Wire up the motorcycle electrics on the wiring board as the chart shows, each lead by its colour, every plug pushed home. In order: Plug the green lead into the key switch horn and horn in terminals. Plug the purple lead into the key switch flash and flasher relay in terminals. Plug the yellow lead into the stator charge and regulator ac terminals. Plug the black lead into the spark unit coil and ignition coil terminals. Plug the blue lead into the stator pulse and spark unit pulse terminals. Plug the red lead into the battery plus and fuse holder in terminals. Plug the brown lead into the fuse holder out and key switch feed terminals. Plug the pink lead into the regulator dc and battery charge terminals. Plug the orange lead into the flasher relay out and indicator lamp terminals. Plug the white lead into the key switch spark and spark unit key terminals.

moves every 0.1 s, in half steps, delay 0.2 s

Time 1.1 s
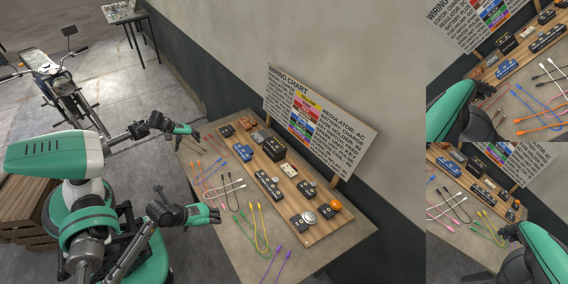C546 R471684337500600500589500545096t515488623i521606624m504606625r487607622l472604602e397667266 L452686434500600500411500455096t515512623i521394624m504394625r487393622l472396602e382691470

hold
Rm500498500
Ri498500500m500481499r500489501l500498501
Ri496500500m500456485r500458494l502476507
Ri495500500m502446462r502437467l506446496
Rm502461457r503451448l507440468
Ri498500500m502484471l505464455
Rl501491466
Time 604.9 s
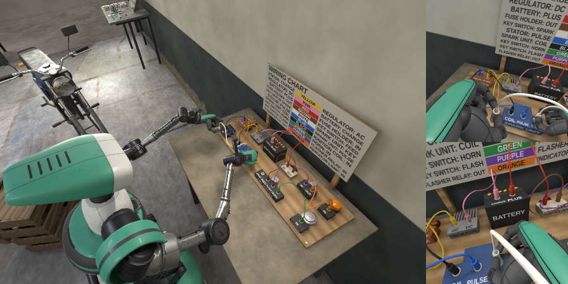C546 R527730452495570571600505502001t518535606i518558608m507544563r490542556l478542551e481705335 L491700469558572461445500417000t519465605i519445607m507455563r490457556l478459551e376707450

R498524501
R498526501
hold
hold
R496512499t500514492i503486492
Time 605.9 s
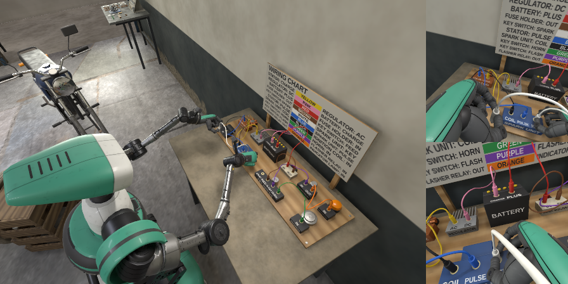C546 R526731452495570571600506502003t519534606i518559608m507545562r490543556l478542551e481705335 L492701470558572461445499417000t519465606i519445607m507455563r490457556l478459551e376707450

R497464464502500499500t500495500i499506500m500499502r500499501l500499501
R490444462t499496500m500499505r500499502 L501498496
R483422464501500498500m500499506r500498506l501498505e523486469 L507496489
R480404466496498499500m500500506r500499504l501499504 L514492479502498501500
R484406450490494497500t499500500m500500506r500499507 L523484463
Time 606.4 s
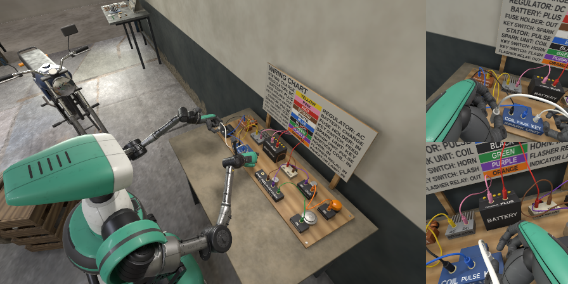C546 R525724445495569572600505502011t519529606i518564608m507544565r490542557l478541552e483707328 L492700469558572461445499417000t519465606i519445607m507455563r490457556l478459551e376707450

R493418428485492496500m500500505l500500502 L531478448502496501500
R504438408481490495500r500499503 L539472434501496498500
R511452397476486496500r500500502l500500502 L543470427502494499500
R515464392474484495500r500500501l500500502e527468422 L543468425502494499500
R517468391472484495500 L543468425502494499500
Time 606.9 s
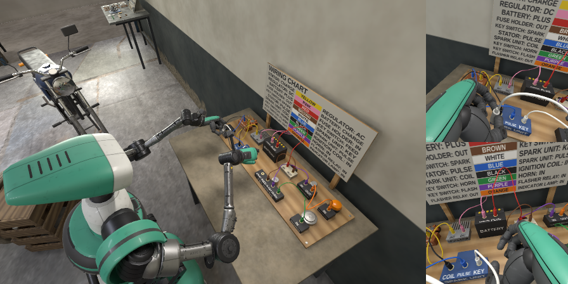C546 R523703427495577564600502507011t518528607i517565608m507544574r490540565l478540557e491700315 L499695458559572463447501415000t519465606i519445607m507455563r490457556l478459551e386706447

R520474389473486493500 L543472425502494499500
R520476389472486495500l501500501 L543476425502494499500
R522478388472486495500 L548486424502494499500e553486471
R522476390472484495500 L554494423502494499500e552476477
R523476390473484493500 L556508424502492499500e547474480
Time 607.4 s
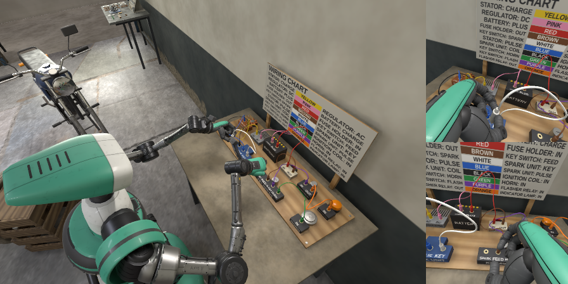C546 R527697402493588546598499518011t518528607i517565608m507544574r490540566l479540559e495694299 L509689441562572468451503413000t519465606i519445607m507455563r490457556l478459551e397704441

R521474392473486493500 L555518428502492499500e543482470
R519474391472486495500 L553532434502492499500t501483491i504517487e540494459
R514472394474486495500 L552540437502494499500e538500452
R513478406478488496500 L549554449502494499500e530506456
R512482425483490495500 L545564463
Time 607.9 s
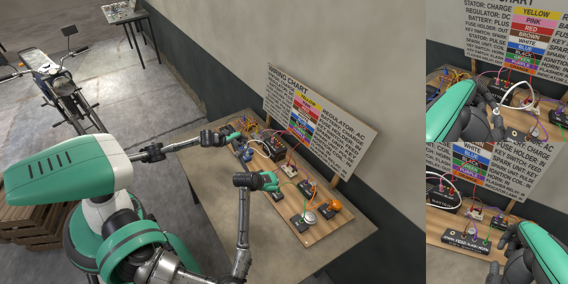C546 R533691371494597522595499531011t518528607i517565608m507544574r490540566l479540559e494683277 L525693421564572474457505410000t518465606i519445607m507455563r490457556l478459551e411700432

R510488447486492496500 L536578481501496498500
R507490465488496497500 L530584496
R503496482494498500500 L529582508
R502498494 L530574510e507498489
R500500500500500500500 L530560512e511482499
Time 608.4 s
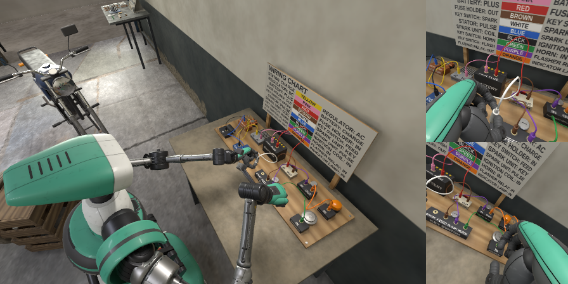C546 R536687355497600509593500538011t518528607i517565608m507544574r490540566l479540559e491679270 L535711415566572477460507409000t518465606i519445607m507455563r490457556l478459551e414704423

R500498500 L529546514e514476502
L521534514e513480499
L515522512e511486499
L507508506
L501504502
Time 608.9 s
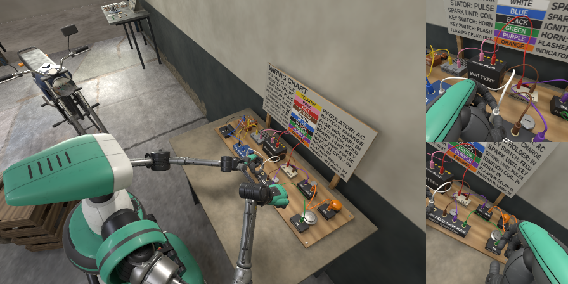C546 R536687355497600508592500538011t518528607i517565608m507544574r490540566l479540559e491679269 L542724417566572477460507409000t518465606i519445607m507455563r490457556l478459551e417700423

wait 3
R500500500
hold
R499500502
hold
hold
R500500500
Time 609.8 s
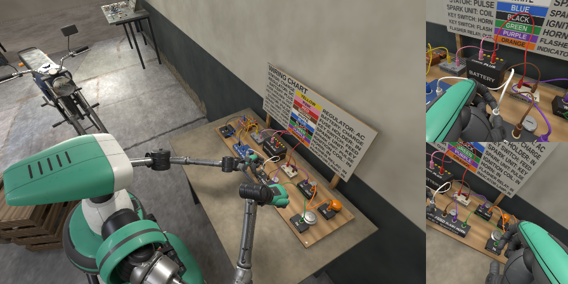C546 R536687355497600508592500538011t518528607i517565608m507544574r490540566l479540559e491679270 L543725418566572477460507408000t518465606i519445607m507455563r490457556l478459551e417699423

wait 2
L510504494495500503500
L519508491493500504500e521478483
L517508492493500504500e518476488
L506506500e508484500
L500506500e501492504
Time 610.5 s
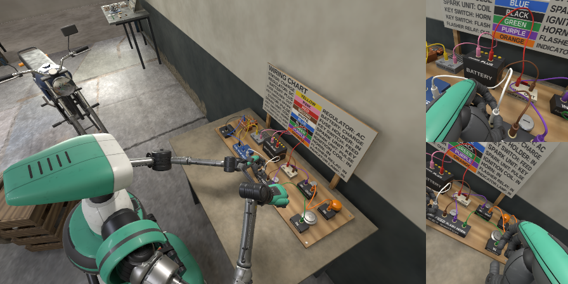C546 R536687355497600508592500538011t518528607i517565608m507544574r490540566l479540559e491679270 L545726417564572474460503408000t518465606i519445607m507455563r490457556l478459551e419697421

L499506502e501494504
L499508502e499494504
L498510499e498496506
L498506499e499496504
hold
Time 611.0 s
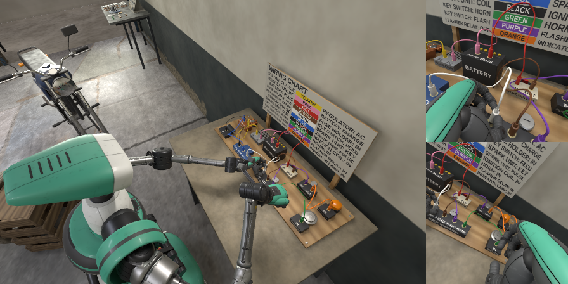C546 R536687355497600508592500538011t518528607i517565608m507544574r490540566l479540559e491679270 L546728417564572474460502408000t518465606i519445607m507455563r490457556l478459551e420694421

Lt503483491i504516489
Lt502485492i503515490m500499500
Lt502484492
Lt503483491i504516489
Lt502483491
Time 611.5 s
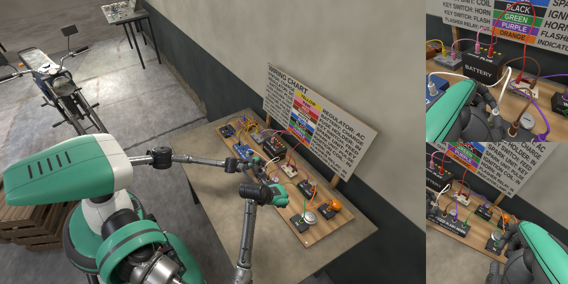C546 R536687355497600508592500538011t518528607i517565608m507544574r490540566l479540559e491679270 L546729417564572474460502408000t518465606i519445607m507455563r490457556l478459551e420694422

hold
hold
L495502503
L493504504e495498511
L495508505500502500500e497494512
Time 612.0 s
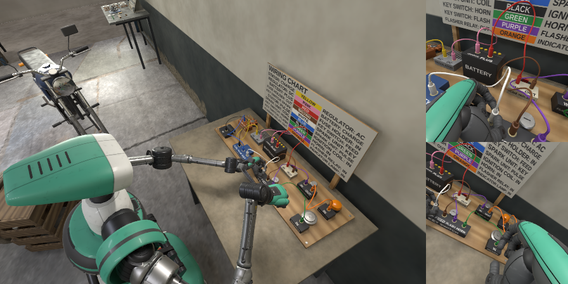C546 R536687355497600508592500538011t518528607i517565608m507544574r490540566l479540559e491679270 L545729417564572474460502408000t518465605i519446607m507455563r490457556l478459551e420694422

L497510503e498494508
L498514501e499496504
R500500500 L498518501e501496504
L498520501e501496502
L497524503e499498502
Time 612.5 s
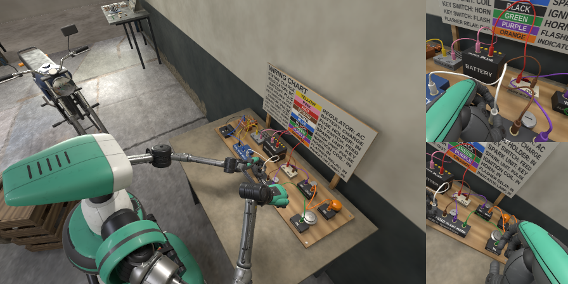C546 R536687355497600508592500538011t518528607i517565608m507544574r490540566l479540559e491679270 L545730417564572473459502409000t518464605i519446606m507455563r490457556l478459551e420692424

L497524503e500498500
L498522501
L497522503
hold
hold
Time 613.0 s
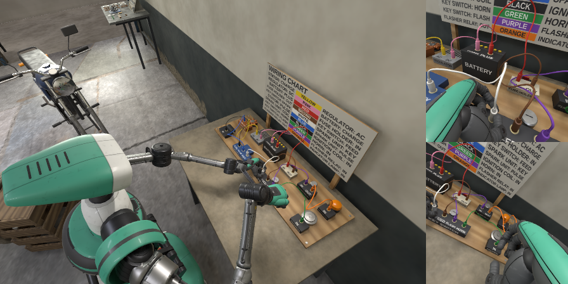C546 R536687355497600508592500538011t518528607i517565608m507544574r490540566l479540559e491679270 L545731417564572473459502409000t519464604i519446606m507455563r490457556l478459551e421691424

hold
L497512503t500492496i502508496e498498506
L497506503t499500500i500501500e500492508
L497500503t500501500i499500500e497492510
L495494505t499502501i498499500
L483490508t499502500i499499499
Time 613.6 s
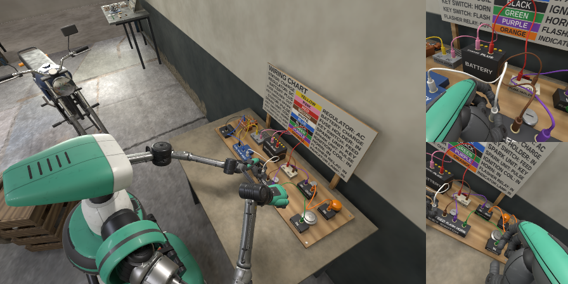C546 R536687355497600508592500538011t518528607i517565608m507544574r490540566l479540559e491679270 L545731417564572473459502409000t520464604i520444606m507455563r490457556l478459551e421690424

L472480513t500503500i500499499
L464460511499502498500t498507499i498491499m500501504r500501502l500501501
L462440504t498508501i498490501m500502507r500502506l500502505
L459420497t499504501m500502507r500501505e473472547
L455408496501502502500m500500506r500501503e475462545
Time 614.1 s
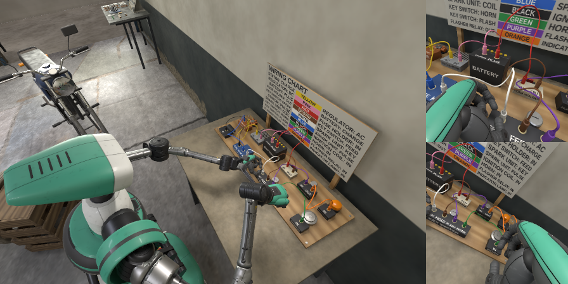C546 R536687355497600508592500538011t518528607i517565608m507544574r490540566l479540559e491679270 L538724420564571473459502409013t518473605i518435606m507456567r490458559l478460553e415689434

L442408509505502505500t500499501i500499501m500500504r500500502l501500502e465460553
L424424527506504510500m500500503r500500502e453464560
L412442549507506514500r500500502l500500502
L407456560508506517500r500500502l500500502
L406468566509508519500r500500502
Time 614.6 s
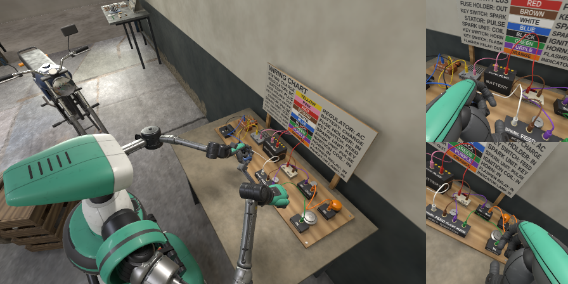C546 R536687355497600508592500538011t518528607i517565608m507544574r490540566l479540559e491679270 L522705424560576474457503410014t518473606i517432608m507457574r490459563l479461557e404680448

L408474566511508520500e422472549
L409476569509508519500r500501501l500500501e422470543
L409476569509506519500e422472537
L406478570509506519500e419476532
L405478568511508520500e418478526
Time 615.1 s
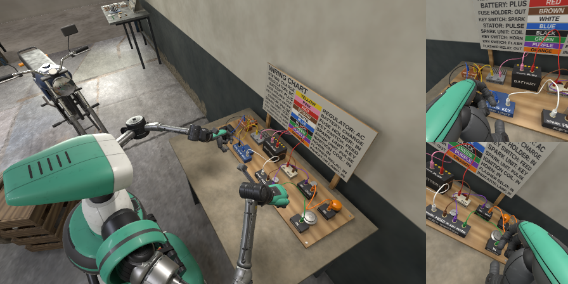C546 R536687355497600508592500538011t518528607i517565608m507544574r490540566l479540559e491679270 L498698441546586478452503412014t518473606i517432608m507457574r490460566l478461560e384674459

L406480566511508520500e418480519
L406478564509508519500e420480514
L407478562509506519500e421480510
L408476564509506519500e426482505
L408478566509506519500e425484501
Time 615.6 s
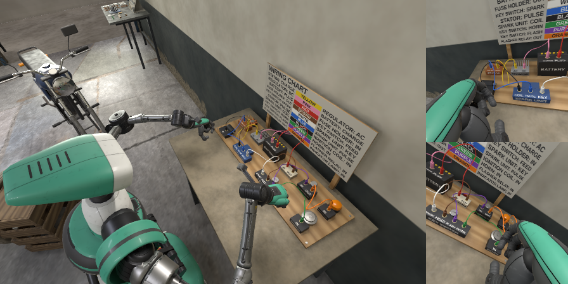C546 R536687355497600508592500538011t518528607i517565608m507544574r490540566l479540559e491679270 L473694457531594484447503415014t518473606i517432608m507457574r490460566l478461560e364669464

L407480568509508519500e424486496
L409484567509508519500e427488493
L415484562510506517500
L426484552508504515500
L439486543507504512500
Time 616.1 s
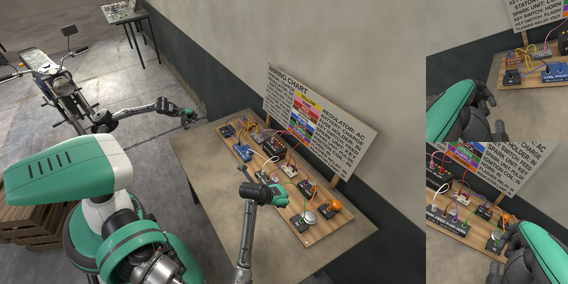C546 R536687355497600508592500538011t518528607i517565608m507544574r490540566l479540559e491679270 L450689474515598491442501419014t518473606i517432608m507457574r490460566l478461560e345666463

L454490533506504510500
L469492523504502507500
L484496512
hold
hold
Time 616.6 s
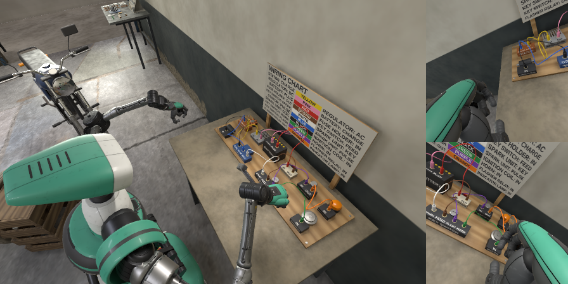C546 R536687355497600508592500538011t518528607i517565608m507544574r490540566l479540559e491679270 L439687482507600495440500420014t518473606i517432608m507457574r490460566l478461560e338665461

hold
hold
hold
L498500499
hold
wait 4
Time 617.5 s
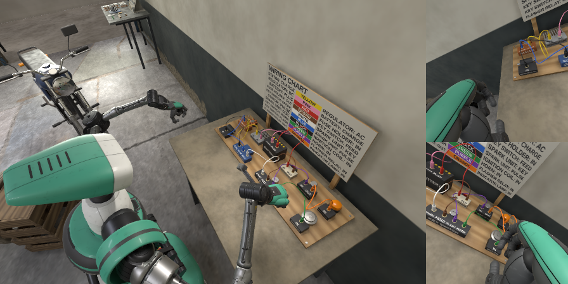C546 R536687355497600508592500538011t518528607i517565608m507544574r490540566l479540559e491679270 L438687482507600495440500420014t518473606i517432608m507457574r490460566l478461560e338665461

hold
hold
hold
hold
hold
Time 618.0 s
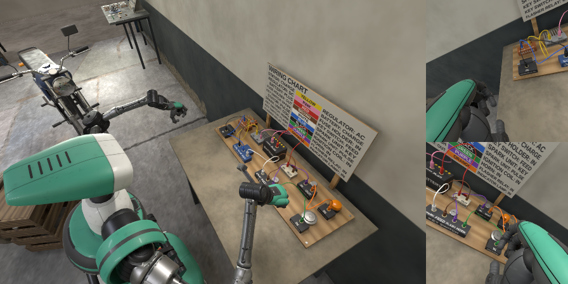C546 R536687355497600508592500538011t518528607i517565608m507544574r490540566l479540559e491679270 L438687482507600495440500420014t518473606i517432608m507457574r490460566l478461560e338665461

done
